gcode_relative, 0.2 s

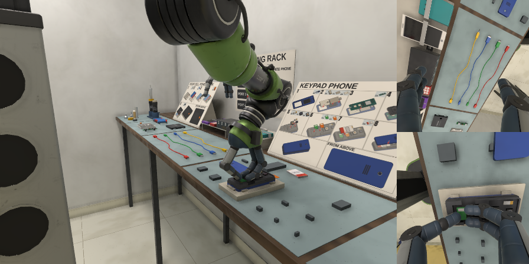R 331 -127 30, -7 2 -100, 96 -26 -7, 6, tips 0 -12 129, 12 11 131, -12 11 131. L 636 237 218, -10 0 -100, -100 0 10, 126, tips 0 75 145, 12 -74 147, -12 -74 147. Base. Camera -132 -477 280, 66 72 -21, 74 -68 -2

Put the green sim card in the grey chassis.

T1 G91 G1 X0.0 Y0.0 Z0.0 A0.0 B0.0 C0.0 S7.6
T1 M100 (thumb) 0.0 -4.0 1.0
T1 M100 (index) 0.0 4.0 1.0
T1 M100 (middle) 0.0 3.0 0.1
